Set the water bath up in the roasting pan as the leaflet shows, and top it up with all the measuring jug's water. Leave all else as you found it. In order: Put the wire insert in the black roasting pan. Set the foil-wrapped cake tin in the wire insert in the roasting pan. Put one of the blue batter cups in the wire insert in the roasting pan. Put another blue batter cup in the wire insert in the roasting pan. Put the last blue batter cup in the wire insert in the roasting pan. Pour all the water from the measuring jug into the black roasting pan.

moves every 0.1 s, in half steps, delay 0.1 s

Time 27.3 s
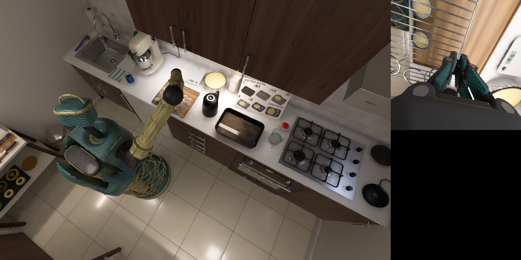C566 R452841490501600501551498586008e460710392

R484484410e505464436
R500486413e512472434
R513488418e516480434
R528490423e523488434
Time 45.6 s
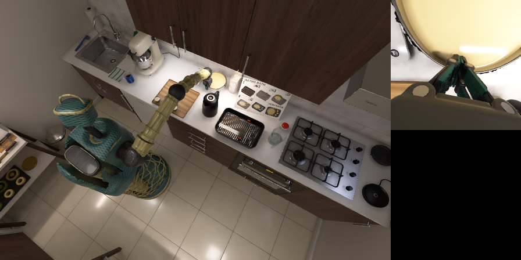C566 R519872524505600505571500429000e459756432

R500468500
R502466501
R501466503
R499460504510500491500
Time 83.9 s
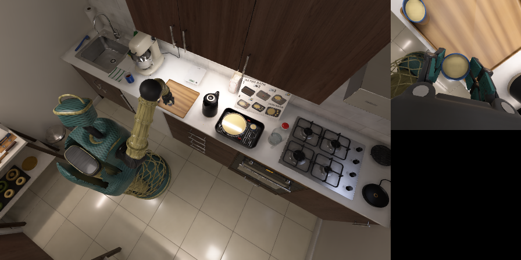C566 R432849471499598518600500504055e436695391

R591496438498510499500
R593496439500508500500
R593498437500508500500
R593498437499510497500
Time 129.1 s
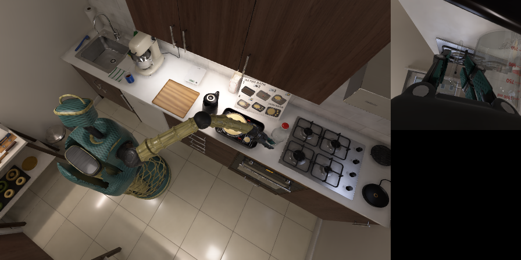C566 R640861369577550460546500589034e499759382

R436460514500502500513
R426454507
R415446501497502501517
R408440496e438416521
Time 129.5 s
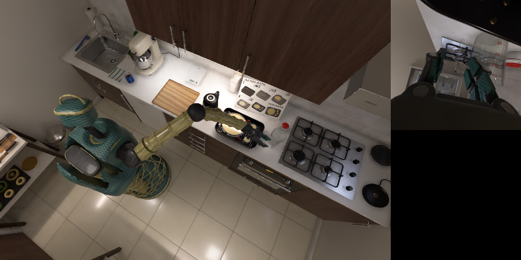C566 R624851372577550460546499589055e486741391

R405440493500502500517e436414514
R406442491
R408444492499502502517
R405442493
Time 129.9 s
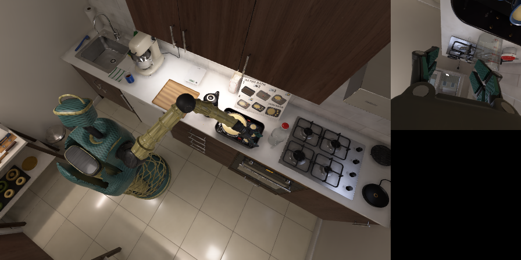C566 R603839371577550460546499589083e471723395

R405440493500502500517e425426498
R408442492e424430493
R410446491499502502509e426436494
R429456493e438450496
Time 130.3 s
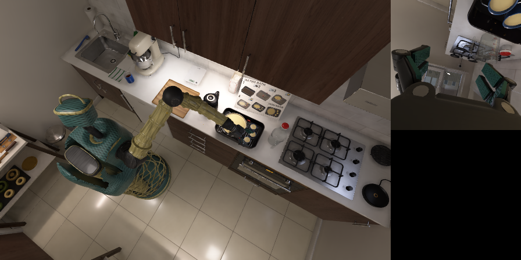C566 R583826370577550460546499589109e454708394

R453470497e459468497
R477486499
R492498499
hold
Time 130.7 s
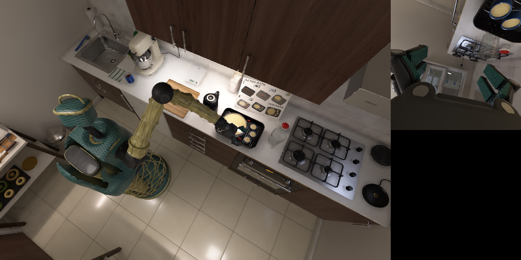C566 R574821369577550460546500589112e448703394

hold
hold
hold
hold
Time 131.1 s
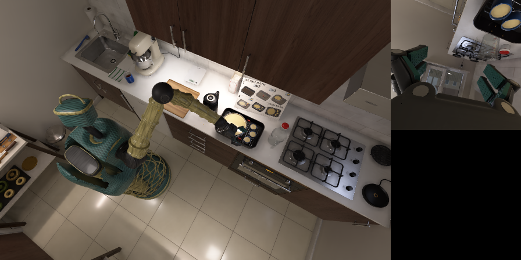C566 R574821369576550460547500588112e448703394

hold
R499500502
R499500502
hold
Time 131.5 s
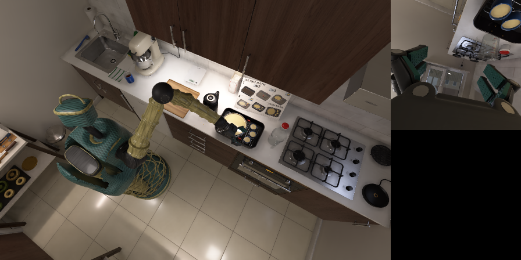C566 R574821369576550460547500588112e448703394

hold
hold
hold
hold
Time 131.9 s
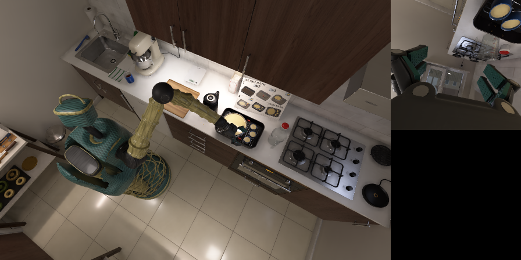C566 R574821369576550460547500588112e449703394

hold
hold
hold
hold
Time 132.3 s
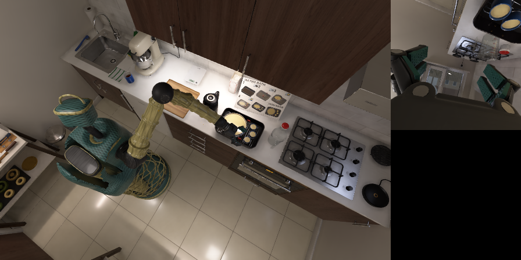C566 R574821369576550460547500588112e449703394

hold
hold
hold
hold
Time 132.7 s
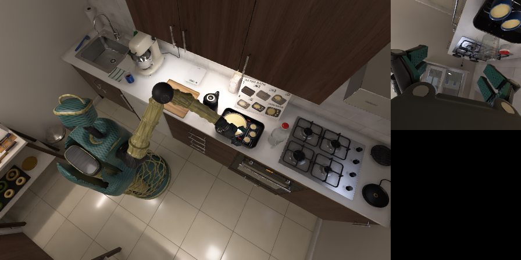C566 R574821369576550460547500588112e449703394

hold
hold
hold
hold
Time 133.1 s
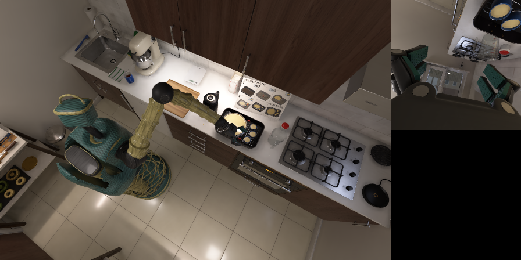C566 R574821369576550460547500588112e449703394

done
